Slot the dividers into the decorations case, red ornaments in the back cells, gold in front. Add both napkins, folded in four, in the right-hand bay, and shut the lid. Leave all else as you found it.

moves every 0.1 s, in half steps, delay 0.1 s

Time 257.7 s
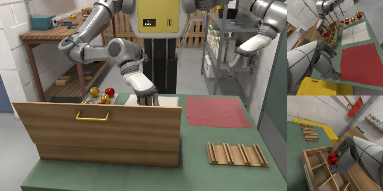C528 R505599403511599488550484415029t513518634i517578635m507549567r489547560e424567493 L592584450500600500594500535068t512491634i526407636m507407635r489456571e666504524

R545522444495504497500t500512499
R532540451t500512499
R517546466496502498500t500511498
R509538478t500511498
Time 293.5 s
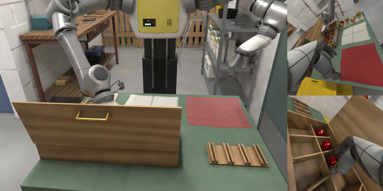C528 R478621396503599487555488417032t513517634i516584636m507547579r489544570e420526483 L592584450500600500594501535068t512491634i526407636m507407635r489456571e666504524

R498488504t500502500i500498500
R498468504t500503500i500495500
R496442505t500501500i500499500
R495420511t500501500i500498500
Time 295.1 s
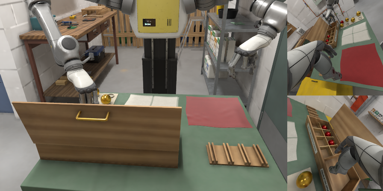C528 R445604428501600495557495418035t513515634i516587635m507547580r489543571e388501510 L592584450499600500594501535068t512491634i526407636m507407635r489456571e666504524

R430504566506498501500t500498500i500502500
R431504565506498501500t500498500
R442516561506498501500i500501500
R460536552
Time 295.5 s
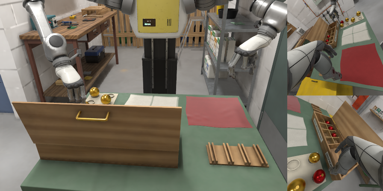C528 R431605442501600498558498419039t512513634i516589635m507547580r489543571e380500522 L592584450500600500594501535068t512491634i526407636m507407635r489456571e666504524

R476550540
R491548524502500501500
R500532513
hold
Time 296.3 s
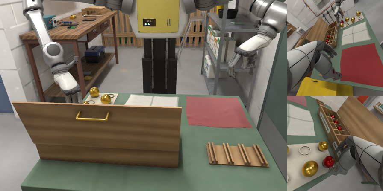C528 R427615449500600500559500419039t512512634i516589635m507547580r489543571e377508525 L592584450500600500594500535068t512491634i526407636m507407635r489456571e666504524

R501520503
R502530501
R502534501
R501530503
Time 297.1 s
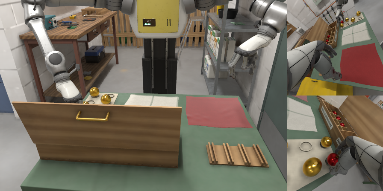C528 R427624449500600500559500419039t512512634i516589635m507547580r489543571e376516524 L592584450500600500594500535068t512491634i526407636m507407635r489456571e666504524

hold
Rt500502500i500497500
Rt501504500i500495500
hold
Ri500495500
Ri500495500
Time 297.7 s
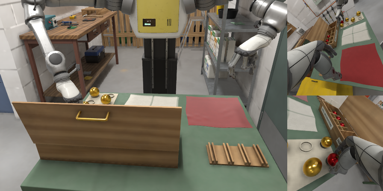C528 R427624449500600500559500419034t513516634i516585635m507547580r489543571e376516524 L592584450500600500594500535068t512491634i526407636m507407635r489456571e666504524

Rt500502500i500495500
Rt500502500i500495500
Rt501503500i500495500
Rt500501500i500498500
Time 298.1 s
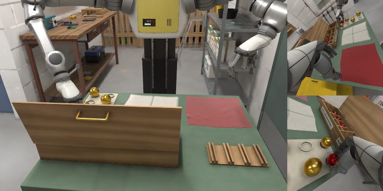C528 R427624449500600500559500419030t513517634i516579636m507547580r489543571e376516524 L592584450500600500594500535068t512491634i526407636m507407635r489456571e666504524

Rt500505500i500495499m500500499r500500499
Rt500509499i501491498m500500497r500500497
Rt500512499i501489498m500500496
Rt500511498r500500497
Rt501513498i501488498m500500497r500500497
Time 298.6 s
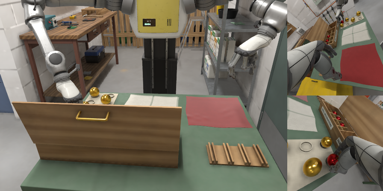C528 R427624449500600500559500419028t513518634i516578635m507547576r489543568e376516524 L592584450500600500594500535068t512491634i526407636m507407635r489456571e666504524

Rt500513498m500500497r500500497
R502500501t500512499m500500497r500500497
Rt501512499m500500497r500501497
Rt501512499m500500497r500501497
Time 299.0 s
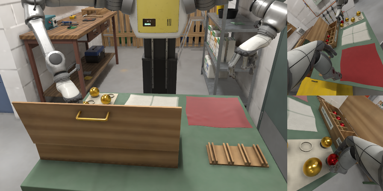C528 R427624449500600500559500419028t513518634i516578635m507547573r489544565e376516524 L592584450500600500594500535068t512491634i526407636m507407635r489456571e666504524

Rt501513498m500500497r500501497
Rt501513498m500500497r500501498
R500496500t501513498m500501498r500501498
R500478500t500512498m500501498r500501499
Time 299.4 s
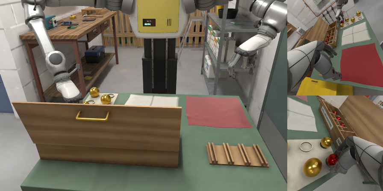C528 R427624449500600500559500419028t513518634i516578635m507547569r489545561e377516524 L592584450500600500594500535068t512491634i526407636m507407635r489456571e666504524

R500456500t500513498m500502499r500501499
R500432500t500512498
R501416494t500512498
R506418483499500502500t500512498
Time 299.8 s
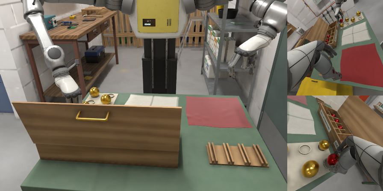C528 R427614448500600500559500419029t513518634i516578635m507549568r489546560e378505525 L592584450500600500594500535068t512491634i526407636m507407635r489456571e666504524

R515432469t500512498
R530454452499502502500t500512498
R543476439499504502500t500512498
R551490431496504503500t500512498
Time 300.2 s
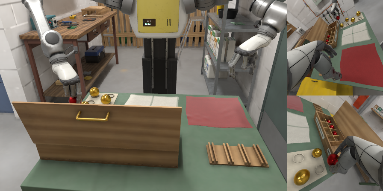C528 R432602440500600499558499418029t513518634i516578635m507549568r489546560e385495517 L592583450500600500594500535068t512491634i526407636m507407635r489456571e666504524

R553494428496504503500t500512499
R553494428495504502500t500512499
R554494429495504502500t500512499
R554496429494504504500t500513498
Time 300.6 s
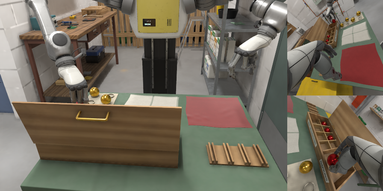C528 R443601425498600497555499417029t513518634i516578635m507549568r489546560e396496504 L592584450500600500594500535068t512491634i526407636m507407635r489456571e666504524

R555496427494504504500t500513498
R554498429495506502500t500513498
R552502429495506502500t500512498
R543522439t500512498
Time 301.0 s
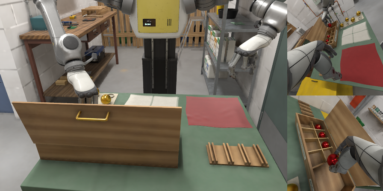C528 R454601409496600495553498415029t513518634i516578635m507549568r489546560e410497492 L592584450500600500594500535068t512491634i526407636m507407635r489456571e666504524

R531542450t499512498i502488498
R518548467497502501500t499512498
R510538480t499512498
R503522493t499512498
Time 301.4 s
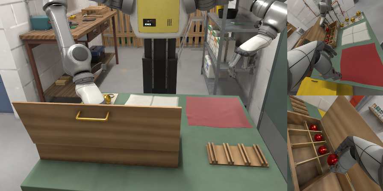C528 R460609399495600494551498414029t513518634i517578636m507549568r489546560e417506486 L592584450500600500594500535068t512491634i526407636m507407635r489456571e666504524

Rt499512498
Rt499512498
Rt499512498
Rt499512498
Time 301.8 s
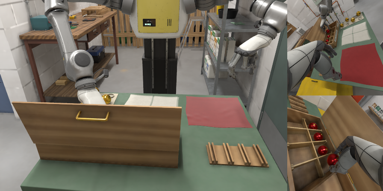C528 R461610398495600493551497414029t513518634i517578636m507549568r489546560e417508485 L592584450500600500594501535068t512491634i526407636m507407635r489456571e666504524

Rt499512498
R496498503t499512498
R495498502t499512498
Rt499512498
Rt499512498
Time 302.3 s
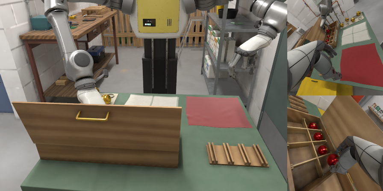C528 R460611398495600493551497414029t513518634i517578636m507549568r489546560e417508485 L592584450500600500594501535068t512491634i526407636m507407635r489456571e666504524

R498498504t499512498
Rt499512498
R498502504t499512498
R498506504t499512498
R498512504t499512498
R498518504t500512498
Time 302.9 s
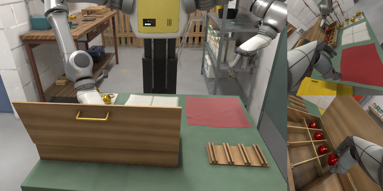C528 R460612398495600493551497414029t513518634i517578636m507549568r489546560e417509485 L592584450500600500594501535068t512491634i526407636m507407635r489456571e666504524

R498524504t500512498
R496524503t500512498
R498524504t500512498
R498524504t500512498
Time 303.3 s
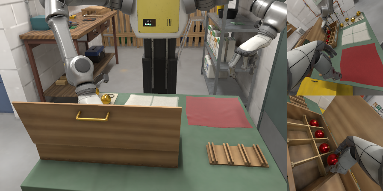C528 R460617398495600493551497414029t513518634i517578636m507549568r489546560e416514485 L592584450500600500594501535068t512491634i526407636m507407635r489456571e666504524

R499520502t500512498
R498514504t500512498
R498508504t500512498
Rt500512499
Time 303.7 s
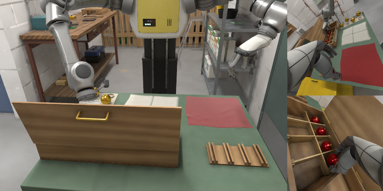C528 R460621398495600493551497414029t513518634i517578636m507549568r489546560e416518485 L592584450500600500594501535068t512491634i526407636m507407635r489456571e666504524

Rt500512499
Rt500512498
Rt500512498
Rt500506499i501494499
Rt500499500i500499500
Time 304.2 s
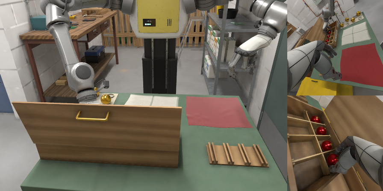C528 R460621398495600493551497414029t513518634i517578636m507549568r489546560e416518485 L592584450500600500594501535068t512491634i526407636m507407635r489456571e666504524

Ri500501500
Rt500499500
Rt500499500i500501500
Rt500498500i500501500
Rt499496500i500503500
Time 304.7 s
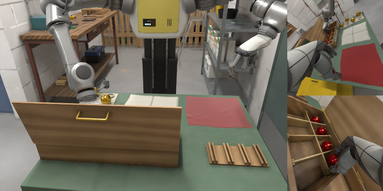C528 R460621398495600493551497414031t513517634i517580636m507549568r489546560e416518485 L592584450500600500594501535068t512491634i526407636m507407635r489456571e666504524

Rt499495500
hold
Rt499494500
hold
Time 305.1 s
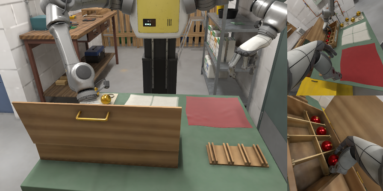C528 R460621398495600493551497414034t513516634i517583636m507549568r489546560e416518485 L592584450500600500594501535068t512491634i526407636m507407635r489456571e666504524

Rt499494500i500499500
hold
Rt499493500
hold
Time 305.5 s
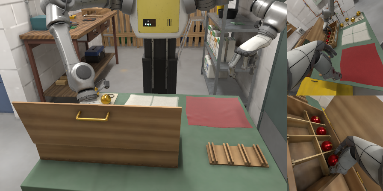C528 R461621398495600493551497414034t513515634i517582636m507549568r489546560e416518485 L592584450500600500594501535068t512491634i526407636m507407635r489456571e666504524

hold
R496476505t500502500m500498512r500497511
R496452505t500504499i500497499
R493424510t500509499i500492499m500499507r500499507
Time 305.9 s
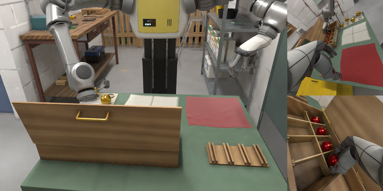C528 R461618398495600493551497414033t513516634i517582636m507547574r489544565e416514485 L592584450500600500594501535068t512491634i526407636m507407635r489456571e666504524

R490416520t500502500i499501500m500500503r500500503
R486432542501496498500
R479458566503492499500i500505500
R474482585503490499500i500503500
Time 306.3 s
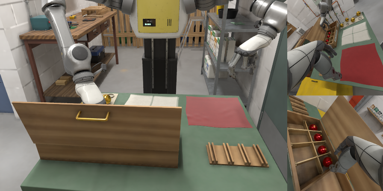C528 R458604404495600493553496415029t513519634i516581636m507547580r489543571e410501491 L592584450499600500594501535068t512491634i526407636m507407635r489456571e666504524

R473496593503488499500t500499500
R473502598504488497500t500499500i500502500
R473502598504488497500
R473502598505488498500t500498500i500501500
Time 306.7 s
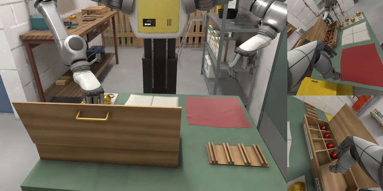C528 R453603423496600493559497419031t513518634i516584635m507547580r489543571e395499503 L592584450499600500594501535068t512491634i526407636m507407635r489456571e666504524

R473502598504486500500i500501500e455490552
R475502597503488499500i500501500e456490554
R475502597504488497500t500499500i500501500
R473504598505488498500t500499500i500502500
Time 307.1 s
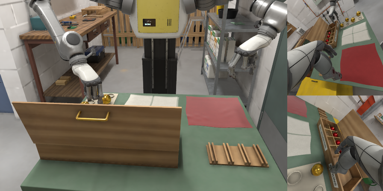C528 R448603443497600494566497425033t513517634i516585635m507547580r489543571e385498516 L592584450499600500594501535068t512491634i526407636m507407635r489456571e666504524

R472504600505486498500t500498500
R473502598505486498500i500502500
R475502599503488499500t500498500
R475502599503488499500i500501500
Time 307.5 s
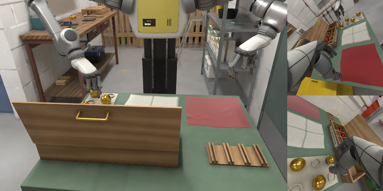C528 R443604460499600496572498430035t513515634i516587635m507547580r489543571e379497527 L592584450500600500594501535068t512491634i526407636m507407635r489456571e666504524

R475504599505488498500t500498500i500502500
R474502596505488498500
R475502594504488500500t500498500i500502500
R478502587503488499500
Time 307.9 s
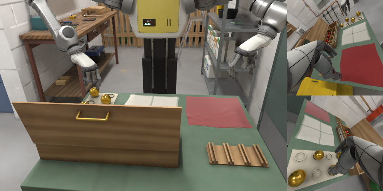C528 R438604483500600498578499437038t512513634i516589635m507547580r489543571e371496546 L592584450500600500594501535068t512491634i526407636m507407635r489456571e666504524

R480502579503488499500
R480514573504490500500
R484536566504494500500e484530541
R491550551503496499500e485548526
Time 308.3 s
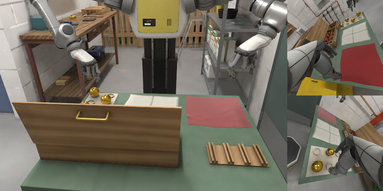C528 R434606499500600499582499443040t512512634i516589635m507547580r489543571e368499558 L592583450500600500594501535068t512491634i526407636m507407635r489456571e666504523

R496550536e491546509
R500536518e494534499
R503516508e497518496
R501502503e499506497
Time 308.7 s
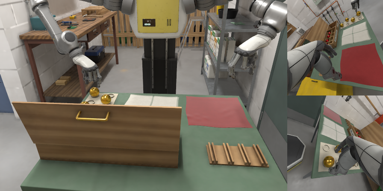C528 R433615505501600500583499444040t512512634i516589635m507547580r489543571e367505560 L592584450500600500594500535068t512491634i526407636m507407635r489456571e666505523

Re502502496
hold
hold
hold
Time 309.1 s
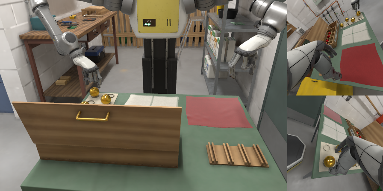C528 R433615505501600500583499444040t512512634i516589635m507547580r489543571e367506560 L592584450500600500594500535068t512491634i526407636m507407635r489456571e666505523

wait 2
R501498503
R503498504
hold
R502500501
hold
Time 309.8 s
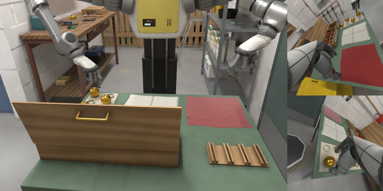C528 R434615505501600500583499444040t512512634i516589635m507547580r489543571e367506560 L592584450500600500594500535068t512491634i526407636m507407635r489456571e666505523

hold
R499506502
R501516503
R502528501502500501500
